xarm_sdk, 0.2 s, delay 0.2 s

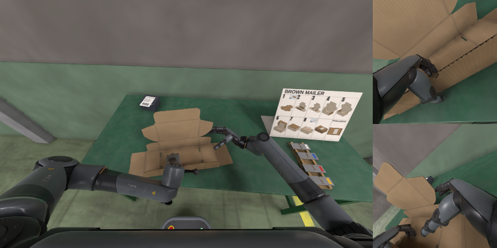R 506 -141 122, -14 95 -26, 99 14 -1, 96, tips 17 -13 122, 29 106 123, 6 107 125, -18 107 121. L 389 50 19, -2 -1 -100, -98 -21 2, 61, tips 17 -8 123, 27 -85 124, 6 -87 124, -15 -78 121. Base. Head 0 49. Camera 127 0 667, 66 0 -75, 0 -100 0
right.set_servo_cartesian([505.7, -140.7, 122.2, -178.0, -74.7, 96.3])
right.set_gripper_position(850)
right.move_thumb(17.1, -13.1, 121.8)
right.move_index(29.1, 106.4, 123.3)
right.move_middle(5.6, 106.7, 124.8)
right.move_ring(-18.0, 107.2, 121.0)
left.set_servo_cartesian([389.1, 50.1, 19.0, 179.0, -0.2, -78.2])
left.set_gripper_position(542)
left.move_thumb(16.9, -8.3, 123.2)
left.move_index(27.1, -85.3, 124.4)
left.move_middle(5.6, -86.8, 123.9)
left.move_ring(-15.4, -78.1, 121.3)
base.move(0.0, 0.0, 0.0)
head.move(-0.1, 48.8)

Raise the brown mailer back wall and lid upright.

right.set_servo_cartesian([510.5, -178.9, 108.0, -183.1, -73.0, 101.2])
right.move_thumb(17.4, -12.8, 122.3)
right.move_index(28.9, 106.8, 123.9)
right.move_middle(5.6, 106.4, 124.8)
right.move_ring(-17.8, 107.0, 121.1)
left.set_servo_cartesian([385.1, 49.7, 9.4, 176.9, 0.0, -78.5])
left.set_gripper_position(514)
left.move_thumb(17.1, -8.7, 123.0)
left.move_index(27.1, -81.8, 124.8)
left.move_middle(5.6, -83.2, 124.7)
left.move_ring(-15.8, -78.5, 121.3)
head.move(-0.3, 48.9)
